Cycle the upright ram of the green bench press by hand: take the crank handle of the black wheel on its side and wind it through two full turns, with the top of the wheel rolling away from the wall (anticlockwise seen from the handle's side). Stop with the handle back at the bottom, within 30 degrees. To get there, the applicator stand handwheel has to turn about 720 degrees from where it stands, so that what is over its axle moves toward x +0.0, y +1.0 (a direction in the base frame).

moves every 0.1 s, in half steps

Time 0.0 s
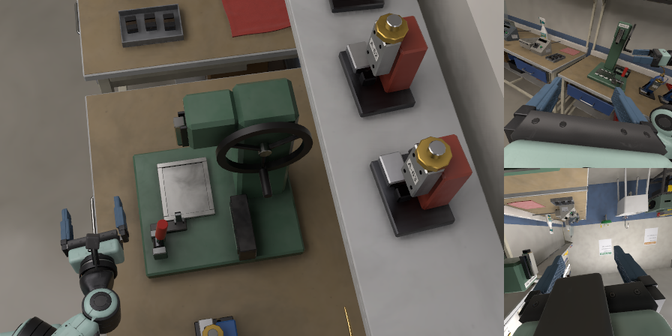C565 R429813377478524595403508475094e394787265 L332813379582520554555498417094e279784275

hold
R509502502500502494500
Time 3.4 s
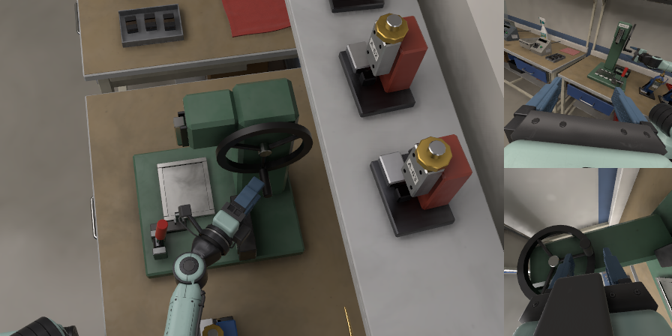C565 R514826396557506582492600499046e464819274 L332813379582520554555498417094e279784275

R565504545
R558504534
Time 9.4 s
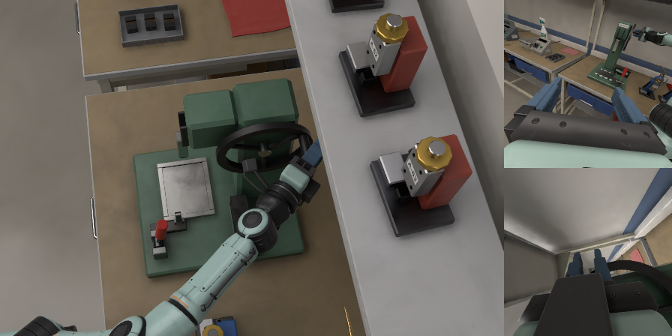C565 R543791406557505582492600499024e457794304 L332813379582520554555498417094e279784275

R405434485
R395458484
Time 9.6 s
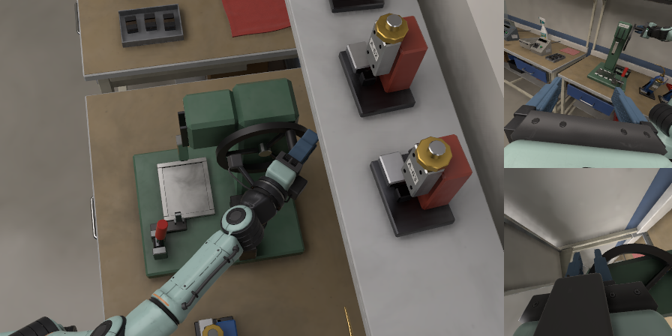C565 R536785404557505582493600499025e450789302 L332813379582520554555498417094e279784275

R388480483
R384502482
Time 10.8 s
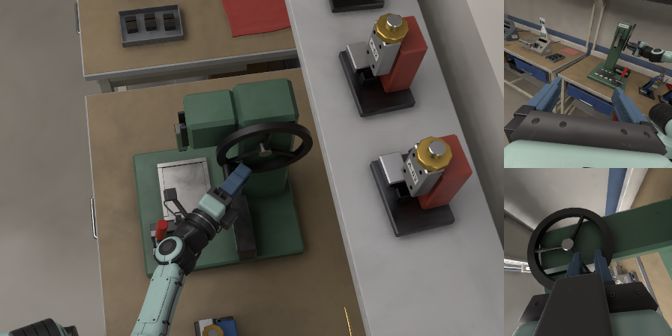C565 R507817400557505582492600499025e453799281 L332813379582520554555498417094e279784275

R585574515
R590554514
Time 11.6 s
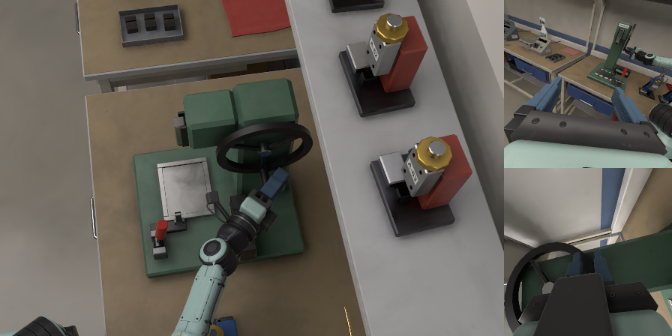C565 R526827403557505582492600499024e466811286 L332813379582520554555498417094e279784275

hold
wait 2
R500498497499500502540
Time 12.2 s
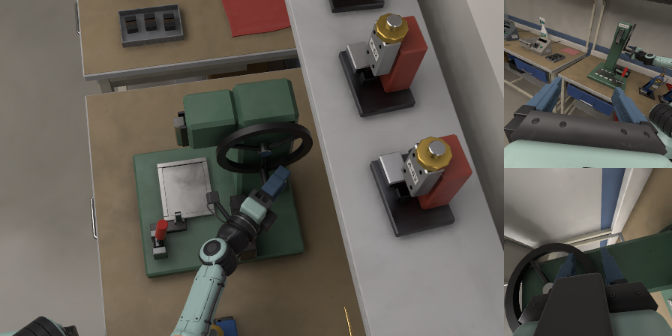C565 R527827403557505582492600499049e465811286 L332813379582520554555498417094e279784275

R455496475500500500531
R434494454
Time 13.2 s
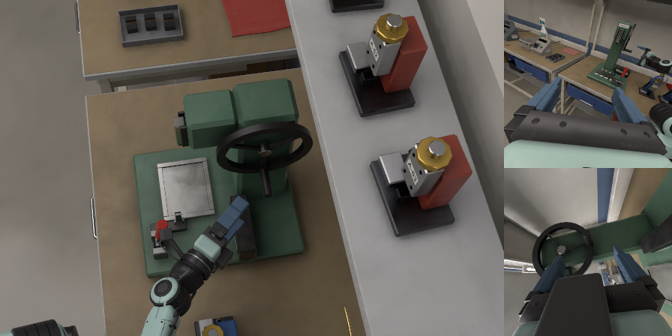C565 R504825382557506582492600499094e447807264 L332813379582520554555498417094e279784275

hold
hold
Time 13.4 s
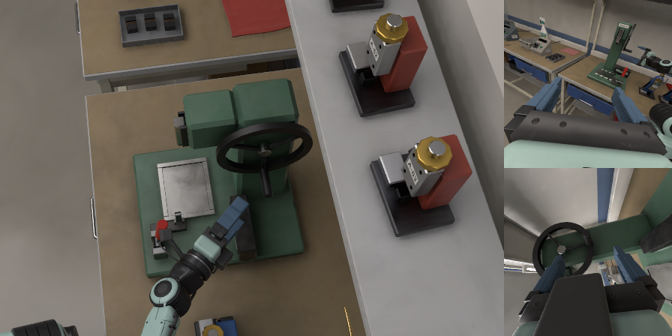C565 R504825381557506582492600499094e447807264 L332813379582520554555498417094e279784275

hold
hold
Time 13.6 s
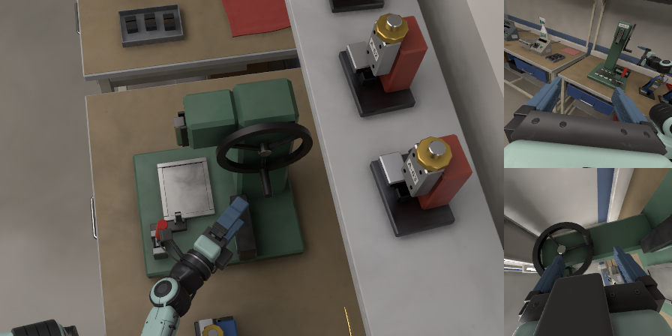C565 R504825381557506582492600499094e447807264 L332813379582520554555498417094e279784275

hold
hold
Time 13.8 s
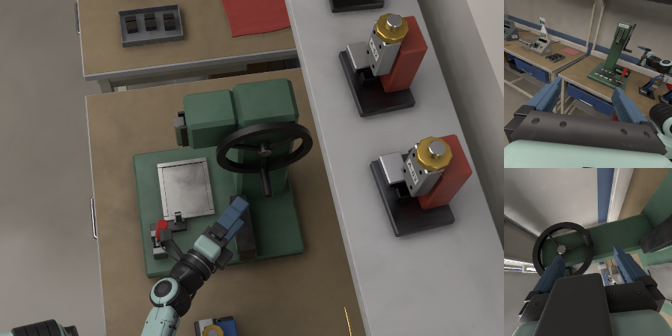C565 R504825381557506582492600499094e447807264 L332813379582520554555498417094e279784275

hold
hold
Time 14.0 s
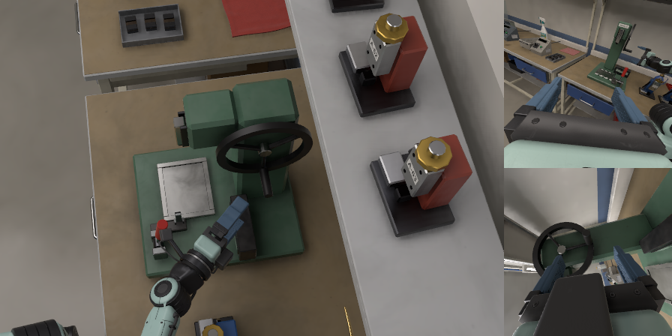C565 R504825381557506582492600499094e447807264 L332813379582520554555498417094e279784275

done
